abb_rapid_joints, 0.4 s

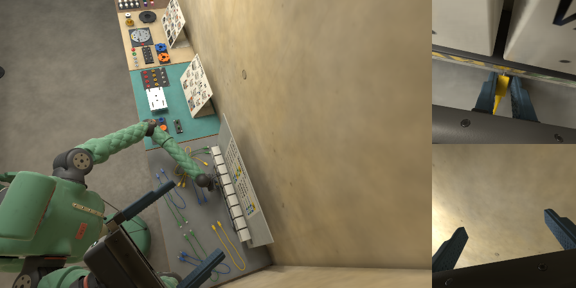R joints 113 1 0 83 42 -102 31, 636 -122 2120, 77 64 0, 59 -72 -36, 110. L joints 38 48 -57 105 28 -77 67, 800 314 894, 50 15 -86, 29 -96 0, 21. Torso joints 840. Base. Camera 636 -172 2463, 9 45 -89, 100 -1 10
T_ROB_R: MoveAbsJ [112.9,1.2,0.3,82.6,41.7,-101.8,30.7], vmax, fine, tool0;
T_ROB_R: g_MoveTo 110.0;
T_ROB_L: MoveAbsJ [38.4,48.1,-56.5,105.2,28.1,-76.5,67.2], vmax, fine, tool0;
T_ROB_L: g_MoveTo 20.8;
Set_torso [839.7];
Set_base [0.0,0.0,0.0];

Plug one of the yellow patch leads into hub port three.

T_ROB_R: MoveAbsJ [112.9,1.2,0.3,82.7,41.7,-101.8,30.7], vmax, fine, tool0;
T_ROB_L: MoveAbsJ [38.0,48.4,-56.5,106.1,27.8,-76.8,67.7], vmax, fine, tool0;
Set_base [-0.1,0.0,0.0];
